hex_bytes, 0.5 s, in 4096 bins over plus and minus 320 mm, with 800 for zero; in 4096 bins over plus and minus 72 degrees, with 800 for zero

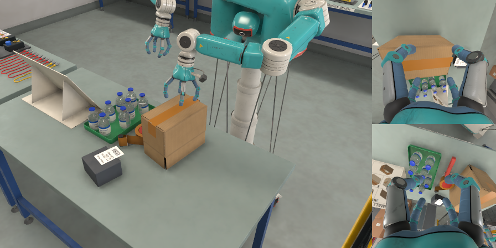R -124 653 1379, -21 96 -17, 37 -8 -93, 58, tips 0 -36 123, 36 0 123, 0 36 123, -36 0 122. L -11 658 1019, -13 98 -13, 5 -12 -99, 90, tips 0 52 123, 52 0 123, 0 -52 123, -51 0 123. Base. Camera 969, 1 61 79, 100 -1 0

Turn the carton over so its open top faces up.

7FC8048038008008008948008008008008008008008008008008008008068068018008008004868008008008008008008008008008008008009937EC9A9
